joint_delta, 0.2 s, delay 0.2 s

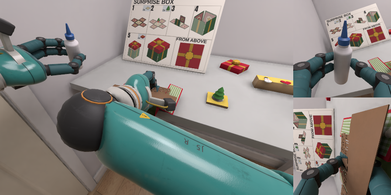R joints 36 1 -54 90 -46 -95 -106, 498 -20 56, 86 -37 -35, -35 7 -93, 0, tips 0 -4 145, 12 4 146, -12 4 146. L joints 6 28 -9 120 31 -26 68, 508 185 150, 90 -42 -9, -42 -84 -34, 25, tips 0 22 145, 12 -20 147, -12 -21 146. Torso joints 485. Base. Head 0 38. Camera 195 0 254, 79 0 -62, 0 -100 0

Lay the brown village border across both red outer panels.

R498509490488494516510501t500503499i500496498m500499499 L500500500500500500500485t500494498i500506498m500503499 B500500500
